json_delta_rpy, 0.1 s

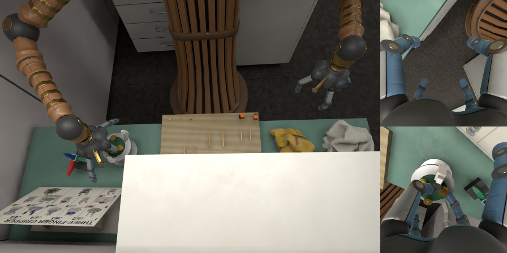R 604 -417 135, 0 0 -100, -24 -97 0, 23, tips 0 -22 179, 133 0 167, 1 21 178, -132 0 168. L 340 499 109, 0 0 -100, -1 -100 0, 150, tips 0 85 179, 85 0 179, 0 -84 179, -84 0 179. Base. Camera 861 50 1125, -33 -10 -94, -1 99 -10

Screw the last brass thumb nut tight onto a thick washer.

{"right": {"position": {"x": 0.3, "y": -0.8, "z": -0.2}, "rotation": {"roll": -0.2, "pitch": -0.1, "yaw": 10.5}, "grip": 0.14, "middle": {"middle_x": 0.0, "middle_y": 2.2, "middle_z": -0.8}}}
